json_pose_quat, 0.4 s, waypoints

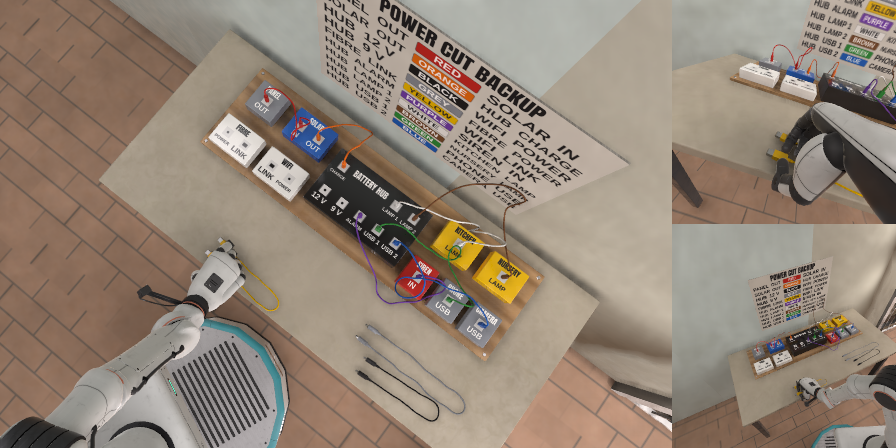R 415 345 2, -2 35 -94, 96 29 8, 2, tips 24 49 155, 26 83 157, 9 62 105, -14 57 94, -30 56 84. Base. Camera 651 96 1277, 7 13 -99, 86 -51 0
{"arm": {"position": [0.415, 0.345, 0.002], "rotation": [0.115, -0.582, -0.793, -0.135], "gripper": 0.002, "thumb": [0.024, 0.049, 0.155], "index": [0.026, 0.083, 0.157], "middle": [0.009, 0.062, 0.105], "ring": [-0.014, 0.057, 0.094], "little": [-0.030, 0.056, 0.084]}, "base": [0.000, 0.000, 0.000]}

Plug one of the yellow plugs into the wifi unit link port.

{"arm": {"position": [0.415, 0.345, 0.001], "rotation": [0.116, -0.583, -0.793, -0.133], "gripper": 0.000, "thumb": [0.025, 0.054, 0.152], "index": [0.027, 0.077, 0.154], "middle": [0.009, 0.062, 0.099], "ring": [-0.014, 0.057, 0.089], "little": [-0.029, 0.056, 0.080]}}
